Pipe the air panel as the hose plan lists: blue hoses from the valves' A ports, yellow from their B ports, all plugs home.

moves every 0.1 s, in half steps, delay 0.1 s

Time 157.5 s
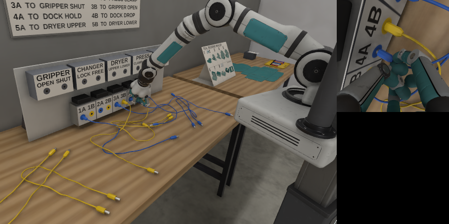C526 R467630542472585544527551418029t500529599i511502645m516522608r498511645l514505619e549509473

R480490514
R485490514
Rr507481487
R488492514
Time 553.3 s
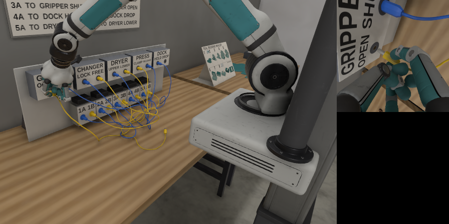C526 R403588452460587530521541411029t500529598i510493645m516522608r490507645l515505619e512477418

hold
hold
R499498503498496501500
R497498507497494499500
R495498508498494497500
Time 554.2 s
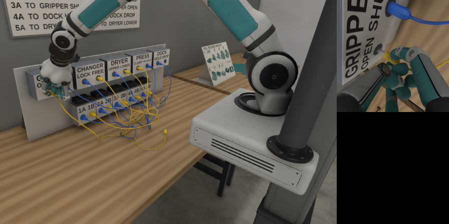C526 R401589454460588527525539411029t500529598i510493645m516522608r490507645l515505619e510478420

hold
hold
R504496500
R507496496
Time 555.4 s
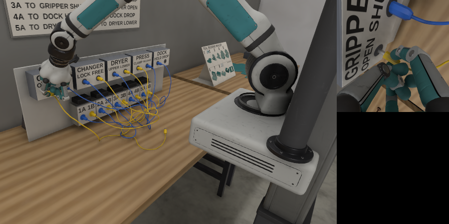C526 R400589454460588527525539411029t500529598i510493645m516522608r490507646l515505619e510479420

hold
Ri482509487r514487488
Rr515486487
hold
Ri483510487r515487487
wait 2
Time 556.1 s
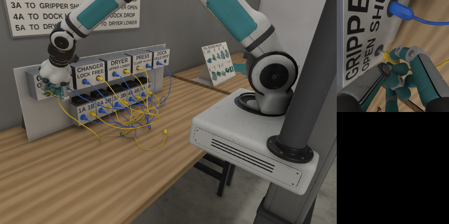C526 R400589454460588527525539411029t500529598i509492645m516522608r490506645l515505619e510479420

hold
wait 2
R493494509500506500500
R485492514500512500500
R487494513
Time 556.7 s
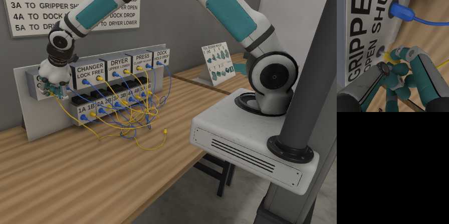C526 R399589455462588529521539410030t500529598i510494645m516522608r491509646l515505619e509480420

R492498510
hold
hold
R503500501
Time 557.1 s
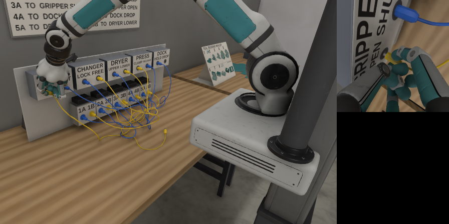C526 R398589455462588529520539410030t500529598i511495645m516522608r492510646l515505619e508481420

R506500499
R506500499
hold
hold
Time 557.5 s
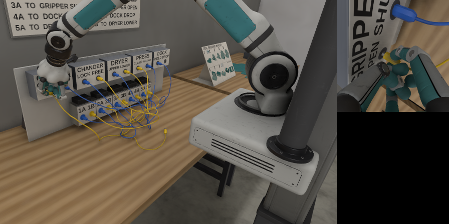C526 R399589455462588529520539410030t500528598i509493644m516522608r490508646l515505618e508481420

Ri499502497r502499497
Ri509497500r494508500
Ri510497500
Ri510497500r494508500
Ri508499501r498506501
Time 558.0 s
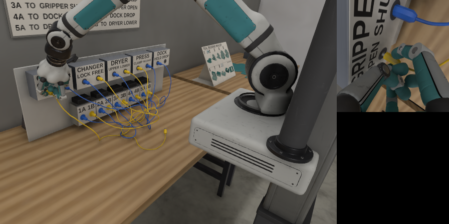C526 R399589455462588530520539410035t500529598i517491644m516522608r486514645l515505619e508481420

Ri503502502r501502501
Ri500503502r503500501
Ri498503502r503499501
hold
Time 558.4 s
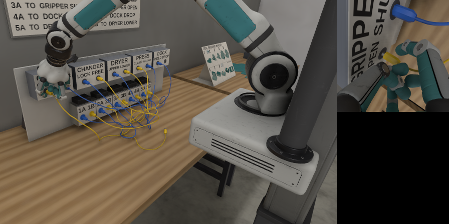C526 R399589455462588530520539410036t500528599i521492646m516522608r486517646l515505618e508481420

hold
R511498496
R521500488501498502500
R522500487502498503500
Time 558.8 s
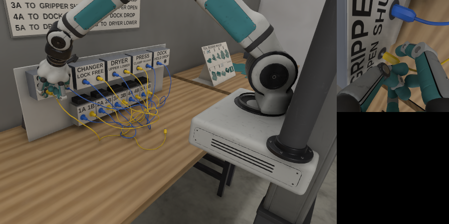C526 R400589454462588530520539410035t500529598i520493647m516522608r488517647l515505619e510479419

R519500489
R513500494
hold
hold
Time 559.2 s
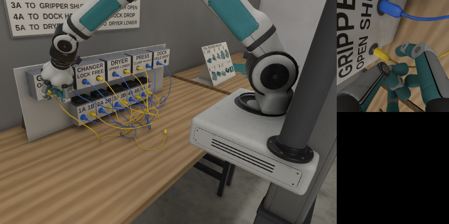C526 R403590452460587530520540411035t500528599i520493647m516522608r488517647l515505618e511478419

Ri490503500r506492500
Ri487504496r508489496
Ri485505494r509488495
Ri484505491r510487492
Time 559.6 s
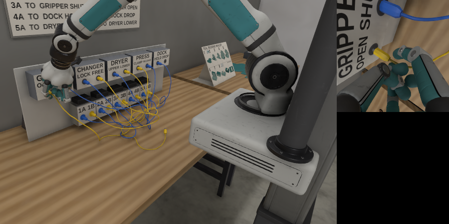C526 R403590452461587530520540411028t500529598i509497644m516522608r494508644l515505619e511478419

Ri489504494
Rr507491494
R503496501501498502500
hold
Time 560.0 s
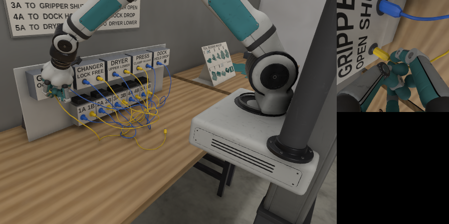C526 R403590452460587530521540411027t500529599i507496644m516522608r494506645l515505619e511477419

hold
R494496506
R490496511
R488496514
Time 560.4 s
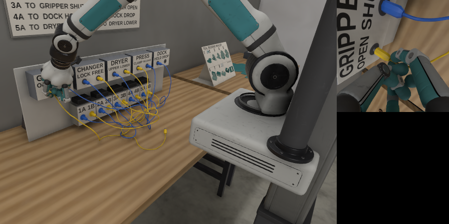C526 R402590453460587530521540411027t500529598i508498645m516522608r495508645l515505619e511478419

R484494516
R482494516i482503488
R480492517i480501487r506481487
R481492516r505479486
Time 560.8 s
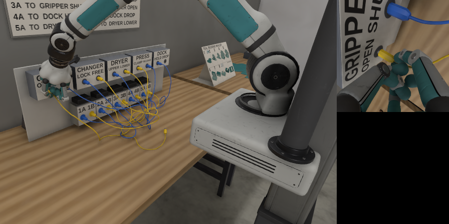C526 R400589454461587530521540411029t500529598i511501645m516522608r498511645l515505619e509480420

R486494515
Ri480500488
R488494514
R488496514
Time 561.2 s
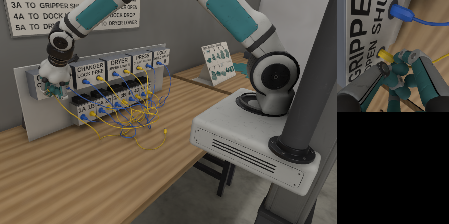C526 R400589455461587530521540411029t500529598i510502644m516522608r497511645l515505619e509480420

R488498512
R496498505
R504498500
R508498498
R510498497
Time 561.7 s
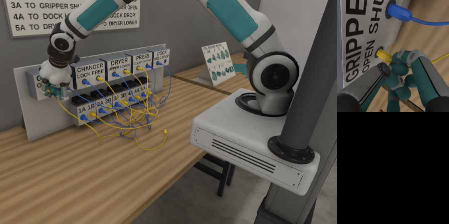C526 R401590454460587530521540411028t500529598i507498644m516522608r494508644l515505619e510479419

hold
hold
R501494502
hold
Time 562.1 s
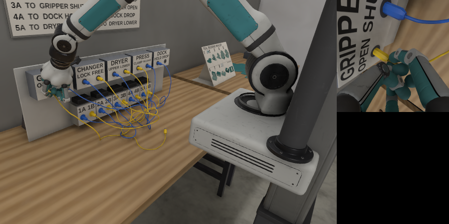C526 R402590453460587530521540411027t500529598i505495643m516522608r492505644l515505619e510478419

hold
Ri510500503r498508503
hold
hold
hold
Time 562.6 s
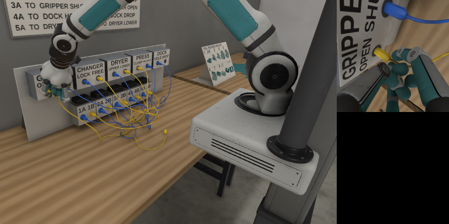C526 R402590453460587530521541411031t500529598i513496646m516522608r491511646l515505619e510478419

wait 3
R503498501
hold
hold
R517494490
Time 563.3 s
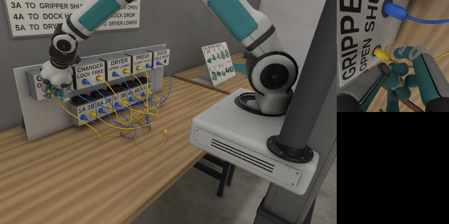C526 R402590453460587530521541411032t500529598i515495646m516522608r490512647l515505619e510478419

R535490477
R552488462
R564490455
R565496454500502500500
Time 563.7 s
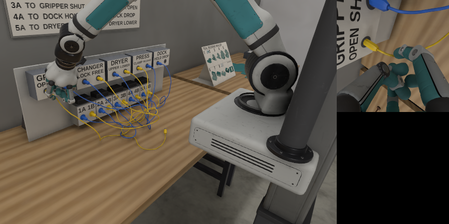C526 R412588446459586530521541411032t500528599i515495646m516522608r490512647l515505618e517471415

R562502456
R549506466
R535508477
R519506489
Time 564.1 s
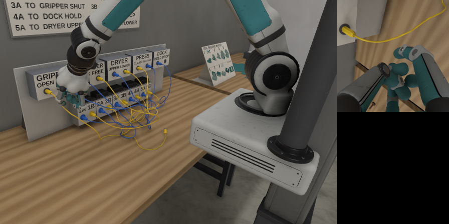C526 R422589438460586531520541411032t500529598i515495646m516522608r490512647l515505619e523467412

hold
hold
R503496501 B500499500
B500492500
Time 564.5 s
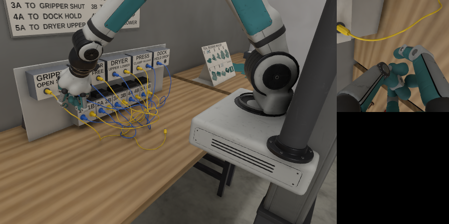C526 R423590438460586530520541411032t500529599i515495646m516522608r490512647l515505619e523467412

B500479500
B500464500
B500453500
B500446500
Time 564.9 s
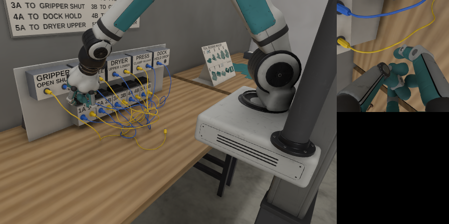C526 R431590449460586530520541411032t500529598i515495646m516522608r490512647l515505619e532466423

B500443500
B500444500
B500451500
B500461500
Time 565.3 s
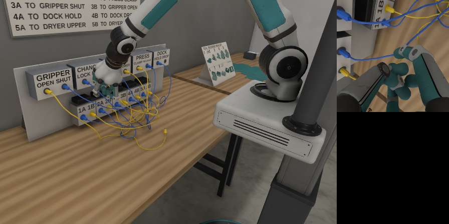C526 R446590469460586530520541411032t500529598i515495646m516522608r490512647l515505619e546467442

B500474500
B500489500
hold
hold
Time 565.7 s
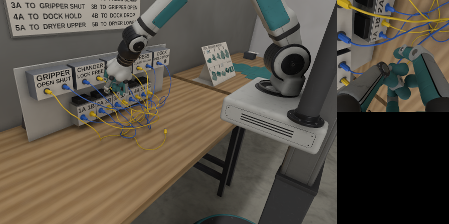C526 R450590474460586530520541411032t500529598i515495646m516522608r490512647l515505619e550467448

R522504501 B500499500
R546512507
R570524512499506498500
R583540506497514495500
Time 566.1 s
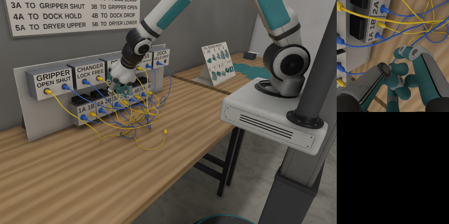C526 R461594475462587531518540410032t500529598i515495646m516522608r490512647l515505619e553465448

R586546504496526493500
R590548506494536494500
R591548508495542496500
R591548508497546499500
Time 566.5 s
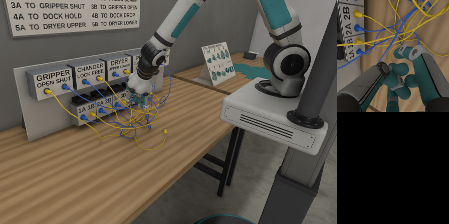C526 R478604476473589536497536407032t500528599i515495646m516522608r490512647l515505618e554464448

R592550505501548502500
R592550505503550501500
R590550506504546502500
R586552507505540501500
